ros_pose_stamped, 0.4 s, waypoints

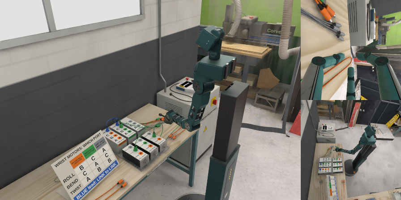R 468 -288 110, 18 -88 -44, -56 -46 69, 39, tips 0 -28 153, 24 14 152, -24 14 152. Base. Camera -475 1187 1252, 56 -68 -48, -78 -63 -2
pose: {position: {x: 0.4684, y: -0.2880, z: 0.1100}, orientation: {x: 0.823, y: -0.210, z: 0.230, w: 0.475}}
gripper: {position: 0.0389}
thumb: {thumb_x: 0.0000, thumb_y: -0.0278, thumb_z: 0.1526}
index: {index_x: 0.0237, index_y: 0.0137, index_z: 0.1520}
middle: {middle_x: -0.0243, middle_y: 0.0140, middle_z: 0.1524}
base: {forward: 0.0000, left: 0.0000, turn_left: 0.000}

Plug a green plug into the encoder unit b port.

pose: {position: {x: 0.4411, y: -0.3437, z: 0.0452}, orientation: {x: 0.774, y: -0.432, z: 0.238, w: 0.397}}
gripper: {position: 0.0386}
thumb: {thumb_x: 0.0000, thumb_y: -0.0280, thumb_z: 0.1526}
index: {index_x: 0.0237, index_y: 0.0139, index_z: 0.1520}
middle: {middle_x: -0.0242, middle_y: 0.0144, middle_z: 0.1524}
base: {forward: -0.0002, left: 0.0000, turn_left: 0.000}
